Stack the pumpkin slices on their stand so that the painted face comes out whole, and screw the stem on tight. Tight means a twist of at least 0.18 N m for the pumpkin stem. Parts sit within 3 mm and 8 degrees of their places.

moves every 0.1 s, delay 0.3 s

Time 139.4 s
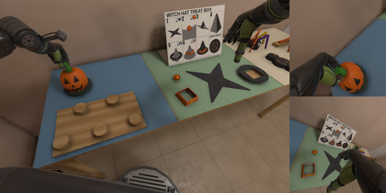C552 R570554343500600500516500599096t515488623i521606624m504606625r487607622l472604602e612551278 L405590370500600499501499400023t515472625i521432626m504434625r487439622l472437610e370545277

L500500500500543500500e507497514
L500500500500544499500e510497520
L500499500500547499500
L501499500500550500500
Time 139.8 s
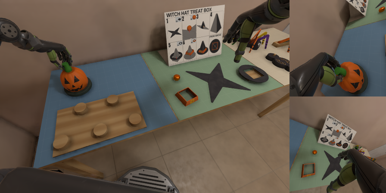C552 R570554343500600500516500599096t515488623i521606624m504606625r487607622l472604602e612551278 L405590370500600500442499419023t515472625i521433626m504434625r487439622l472437610e371545279

L501499500501552500500
L501500500500551499500
L502499499500537499500
hold
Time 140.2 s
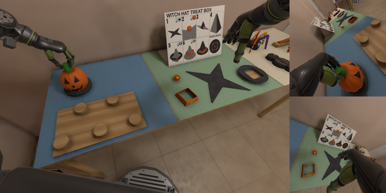C552 R570554343500600500516500599096t515488623i521606624m504606625r487607622l472604602e612551278 L404590370500600500403500478023t515471625i521432626m504434625r487439622l472437610e381546294

L502499499500504500500
hold
L501499499
Lt500494498i500505499
